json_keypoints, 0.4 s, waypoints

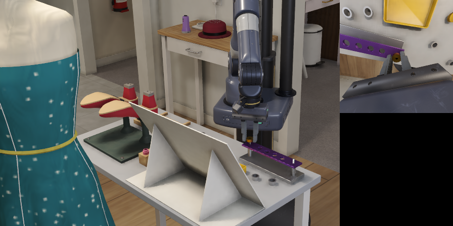R 479 125 884, 0 -1 -100, 3 -100 1, 24. Camera 2017 481 1663, -85 -35 -40, -36 93 -6
{"arm": {"points": [479.1, 126.1, 1003.5, 478.8, 147.4, 883.4, 480.1, 103.1, 883.7]}}

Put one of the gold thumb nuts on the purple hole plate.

{"arm": {"points": [478.6, 125.8, 998.2, 478.0, 135.3, 878.1, 478.6, 115.3, 878.2]}}
